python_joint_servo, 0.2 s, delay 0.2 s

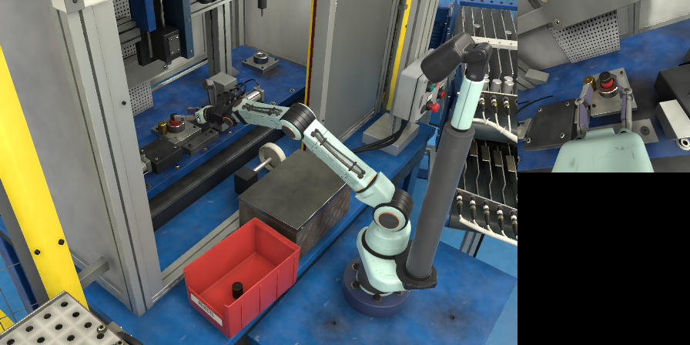R joints 31 52 -29 73 -13 -12 -163, 469 -478 204, 66 -66 -36, -70 -71 0, 40. Camera 391 811 1017, -8 -77 -63, -99 10 0
arm.servo_j([0.536, 0.904, -0.514, 1.271, -0.226, -0.217, -2.843])
arm.gripper.move(0.040)

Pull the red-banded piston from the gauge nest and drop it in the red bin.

arm.servo_j([0.540, 0.952, -0.538, 1.203, -0.237, -0.202, -2.806])
